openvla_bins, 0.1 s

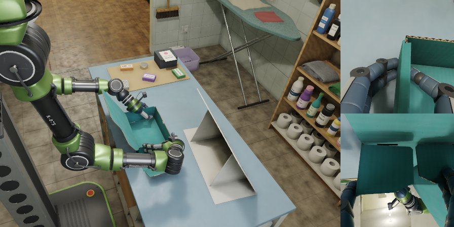R -46 125 1258, -52 -14 84, -82 35 -45, 126, tips 0 -75 146, 12 80 144, -12 76 145. L -108 2 1439, 58 37 73, 39 66 -64, 8, tips 0 20 142, 12 -5 145, -12 -5 146. Base. Camera 1025, 6 -72 -69

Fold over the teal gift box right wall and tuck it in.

128 128 128 128 128 128 246 128 128 128 128 128 128 128 128 128 128 128 127 129 126 128 22 128 129 127 128 127 127 128 127 127 128 128 128
